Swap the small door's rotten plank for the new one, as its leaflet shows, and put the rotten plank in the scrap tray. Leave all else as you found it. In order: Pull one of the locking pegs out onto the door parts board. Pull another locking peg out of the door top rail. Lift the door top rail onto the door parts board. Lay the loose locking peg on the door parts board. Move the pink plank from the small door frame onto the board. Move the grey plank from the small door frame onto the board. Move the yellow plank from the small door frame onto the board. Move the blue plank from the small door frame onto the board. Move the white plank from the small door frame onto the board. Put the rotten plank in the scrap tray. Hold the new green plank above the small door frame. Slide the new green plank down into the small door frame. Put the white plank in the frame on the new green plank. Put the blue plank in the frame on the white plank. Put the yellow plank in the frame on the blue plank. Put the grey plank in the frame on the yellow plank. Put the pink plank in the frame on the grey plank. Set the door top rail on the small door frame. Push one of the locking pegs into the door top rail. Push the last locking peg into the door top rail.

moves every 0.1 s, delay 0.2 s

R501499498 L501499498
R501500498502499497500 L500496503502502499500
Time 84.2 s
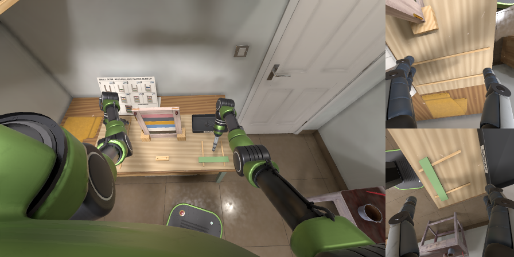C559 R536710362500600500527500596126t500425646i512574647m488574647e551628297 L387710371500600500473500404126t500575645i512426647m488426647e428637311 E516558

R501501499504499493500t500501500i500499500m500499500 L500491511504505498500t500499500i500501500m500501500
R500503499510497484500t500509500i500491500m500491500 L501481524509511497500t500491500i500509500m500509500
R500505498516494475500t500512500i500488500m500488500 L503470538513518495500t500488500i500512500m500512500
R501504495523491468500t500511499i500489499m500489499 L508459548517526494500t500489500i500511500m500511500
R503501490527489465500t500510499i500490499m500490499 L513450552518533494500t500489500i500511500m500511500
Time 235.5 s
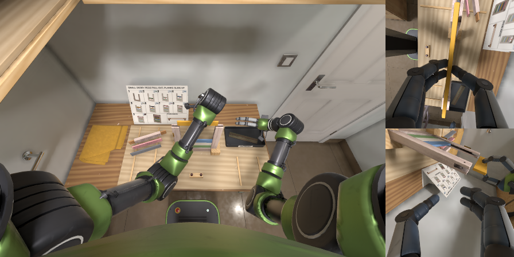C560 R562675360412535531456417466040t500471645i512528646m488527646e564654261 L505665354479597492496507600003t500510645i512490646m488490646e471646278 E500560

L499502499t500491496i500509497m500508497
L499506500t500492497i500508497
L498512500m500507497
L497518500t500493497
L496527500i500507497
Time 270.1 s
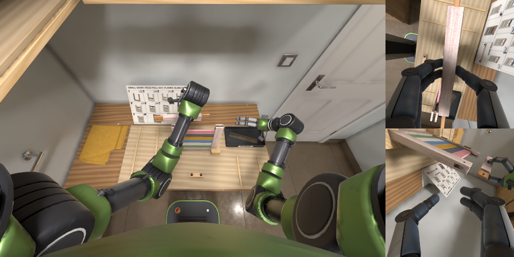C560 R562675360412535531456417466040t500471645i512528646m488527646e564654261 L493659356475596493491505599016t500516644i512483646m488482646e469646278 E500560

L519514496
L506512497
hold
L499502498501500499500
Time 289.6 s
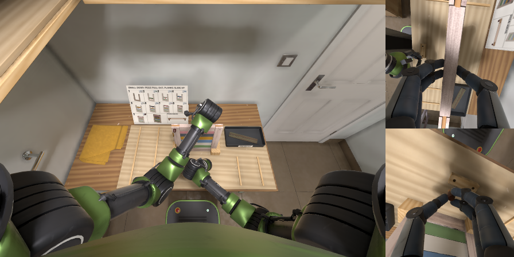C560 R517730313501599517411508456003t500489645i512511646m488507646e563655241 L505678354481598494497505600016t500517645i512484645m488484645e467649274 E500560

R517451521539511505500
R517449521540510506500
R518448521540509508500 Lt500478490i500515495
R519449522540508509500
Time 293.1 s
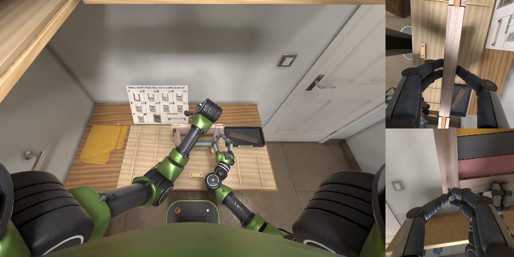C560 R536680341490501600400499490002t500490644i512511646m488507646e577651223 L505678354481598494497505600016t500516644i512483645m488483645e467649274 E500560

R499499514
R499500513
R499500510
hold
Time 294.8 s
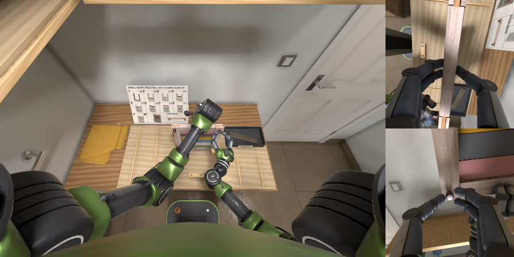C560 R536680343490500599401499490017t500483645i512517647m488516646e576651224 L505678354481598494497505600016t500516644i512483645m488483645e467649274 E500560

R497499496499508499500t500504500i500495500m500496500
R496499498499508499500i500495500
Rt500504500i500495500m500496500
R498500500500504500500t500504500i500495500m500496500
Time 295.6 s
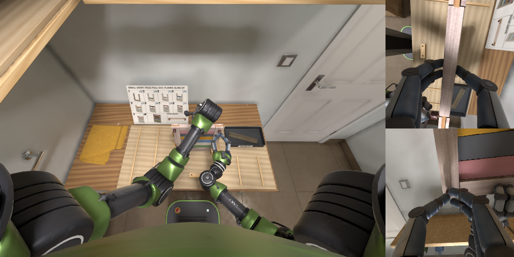C560 R535680342500501600400500500000t500493645i512505647m488506646e575652228 L505678354481598494497505600016t500516644i512483645m488483645e467649274 E500560

R499498517t500504498i500496498m500497498
R499499518m500497499
Ri500498499
R498499510t500503499 Li500513495m500511496
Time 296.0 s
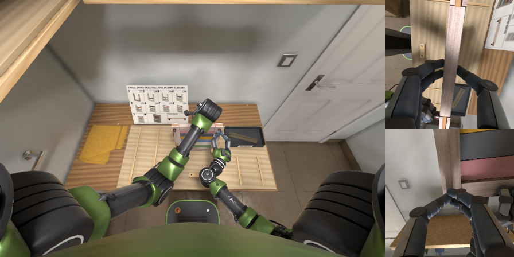C560 R536680346500501600400500500000t500494644i512503646m488507646e573653229 L505678356481598495497504600016t500519645i512486645m488486645e468649274 E500560

R497499505500501500500t500499500i500502500m500499500
R496498499500502500500t500492501i500510501m500507501 Li500511496m500509497
R496499493500504500500t500487502i500514501m500511501
R497499489500504500500t500487502i500514501m500513501
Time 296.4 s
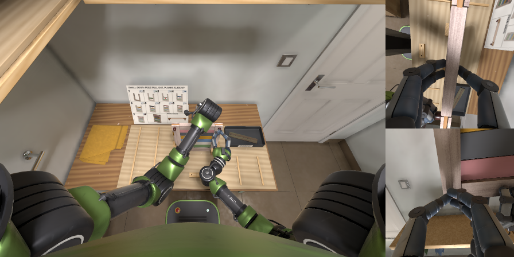C560 R535680347501501600400500501000t500493643i512505646m488506645e572653230 L505678356481598495497504600016t500519645i512486645m488486645e467649274 E500560

R498499489t500487502i500508500m500507500 Li500514495m500511496
Rt500494501m500503500 Li500517494m500514495
Rt500499500i500501500
Rt500502500
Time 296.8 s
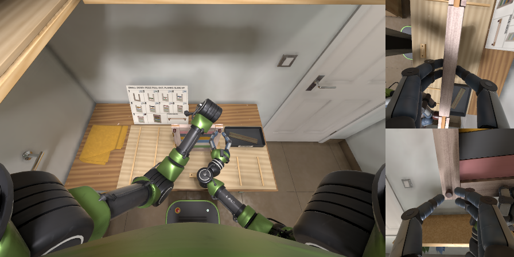C560 R535680344504501600400500504022t500479646i512518646m488518646e573653231 L505678354481598494497505600016t500516644i512483646m488483645e467649274 E500560

R499500499
hold
hold
R502498493 Lt500484493i500513495m500511496
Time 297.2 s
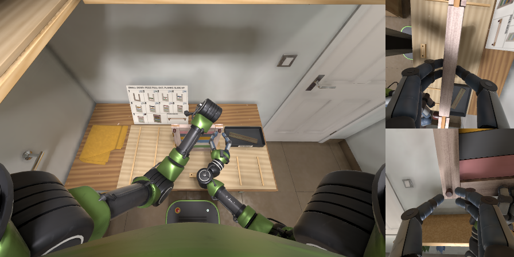C560 R535680343504501600400500504020t500481646i512518646m488518646e573653231 L505678354481598494497505600016t500516644i512483646m488483645e467649274 E500560

R506497485t500495500i500504500m500505500 L499502498t500495498i500505499m500504499
R513495473t500487500i500513500m500513500 Lt500501500i500499500m500499500
R519492463t500480500i500521500m500520500 L499501498t500502500i500498500m500498500
R525491455t500475500i500525500m500525500 L499496499t500503500i500497500m500497500
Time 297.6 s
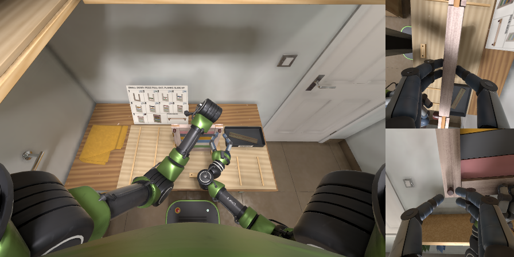C560 R536679340504501600400500504030t500476646i512522647m488523646e576652229 L505678354481598494497505600018t500517644i512482646m488482646e468649274 E500560

R527489453t500474500i500527500m500527500 L500487498t500500499i500500499m500500499
R524490459t500473500i500527500m500527500 L499470497t500505500i500496500m500495500
R518492469t500473500i500527500m500528500 L496456493t500514501i500487501m500486501
R510496481t500483500i500516500m500516500 L487447482t500523501i500478501m500478501
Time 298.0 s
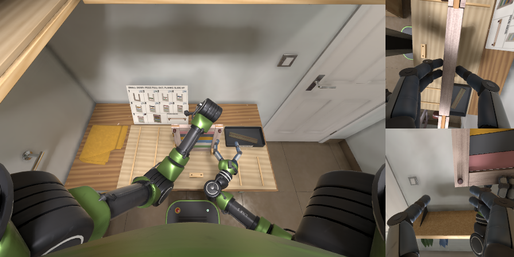C560 R545676326504501600400500504101t500440646i512559647m488558647e589647222 L505674354481598494497505600026t500521644i512479646m488478645e468649274 E500560

R504498490t500490499i500511499m500511499 L478446471t500527501i500473501m500473501
Rt500496499 L470449464t500528500i500472500m500472500
L468455463t500527500i500475500m500473500
L473465469t500524500i500474499m500476500
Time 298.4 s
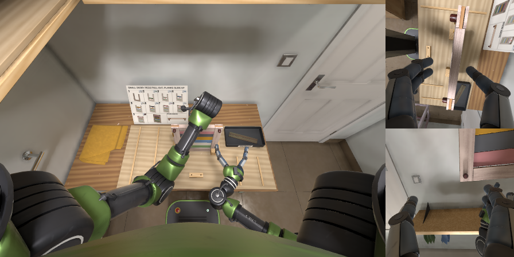C560 R547676322504501600400500504126t500426646i512573647m488573646e593645221 L500660347481598495497505600081t500549646i512452648m488451647e467649273 E500560

L480475477
L488486486t500509499i500491499m500493499
hold
hold
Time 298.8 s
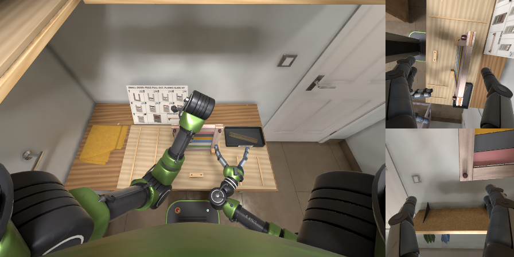C560 R547676323504501600400500504126t500425645i512574646m488574646e594645222 L494650340481598495497505600126t500574645i512426647m488427647e466650272 E500560

Lm500499500
hold
hold
hold
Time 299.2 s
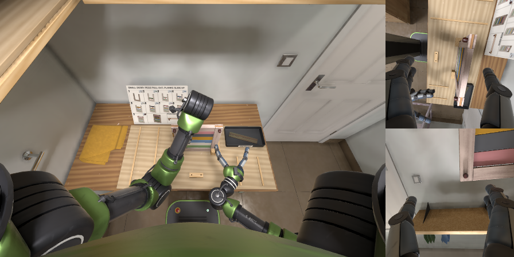C560 R547676322504501600400500504126t500425645i512574646m488574646e593645221 L493650339481598494497505600126t500575645i512426647m488426647e465650271 E500560

hold
hold
L499499499
hold
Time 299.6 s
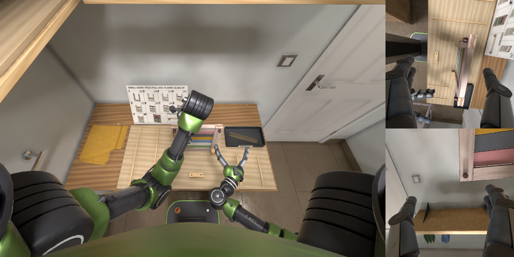C560 R547676322504501600400500504126t500425645i512574646m488574646e593645222 L493650339481598494497505600126t500575645i512426647m488426647e466650271 E500560

hold
hold
hold
hold
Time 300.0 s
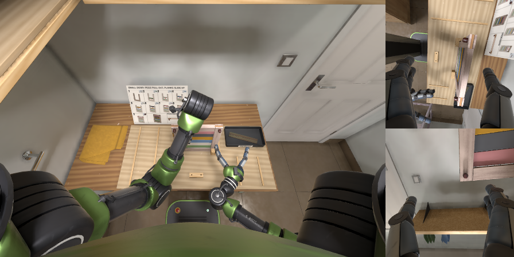C560 R547676322504501600400500504126t500425645i512574646m488574646e593645222 L493650339481598494497505600126t500575645i512426647m488426647e466650271 E500560

done
